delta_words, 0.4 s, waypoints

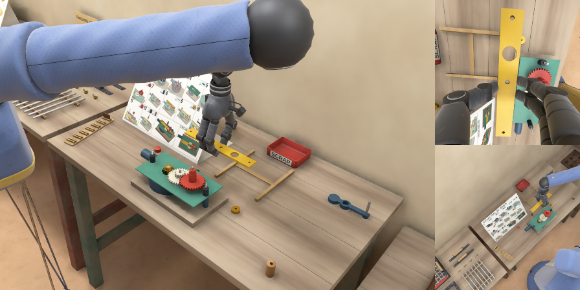R 27 720 1067, 0 100 -1, -65 -1 -76, 30, tips 0 -28 176, 15 25 178, -15 24 178. Base. Camera 889, 2 56 83, 100 -4 0

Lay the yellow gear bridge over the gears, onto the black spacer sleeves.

R left 115 down 6 near 27 tipaway 0 close 15t500522492i500483495m500482494 B500500500
